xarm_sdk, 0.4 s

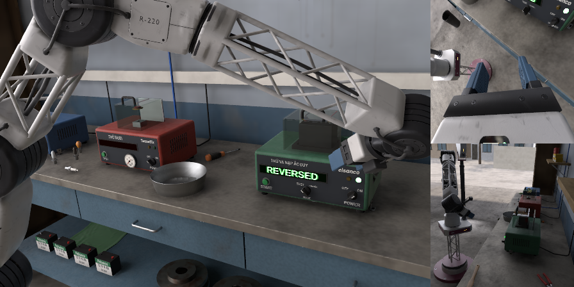R 859 -109 1133, -19 77 -61, 98 10 -18, 58. Camera 400 -825 1466, 20 93 -32, 97 -24 -7
arm.set_servo_cartesian([859.4, -108.6, 1132.7, -163.7, -50.4, 83.0])
arm.set_gripper_position(525)

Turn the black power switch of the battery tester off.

arm.set_servo_cartesian([893.0, -62.4, 1076.7, -147.9, -52.7, 56.0])
arm.set_gripper_position(497)
